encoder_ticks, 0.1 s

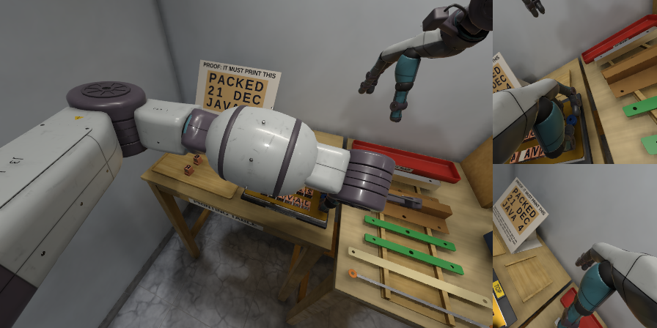R joints 87 64 -27 119 -115 95 -142, 684 -369 254, 0 0 -100, 100 0 0, 119, tips 21 -14 152, 30 130 154, 6 130 154. L joints 118 6 -97 118 45 -92 100, 537 -243 30, 1 0 -100, -97 24 0, 2, tips 11 -40 134, 38 -70 135, 9 -55 90. Torso joints 339. Base. Head -3 46. Camera 243 -4 490, 70 -3 -72, -5 -100 0
3043,2779,1736,3401,735,3127,430,119,21,-14,152,30,130,154,6,130,154,3389,2113,939,3387,2557,1001,3181,2,11,-40,134,38,-70,135,9,-55,90,339,0,0,2048,2016,2569

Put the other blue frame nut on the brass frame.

3043,2779,1736,3401,735,3127,430,119,21,-13,152,30,130,154,6,130,155,3388,2115,939,3386,2557,1003,3180,7,11,-37,133,40,-76,135,9,-55,89,339,0,0,2048,2016,2569
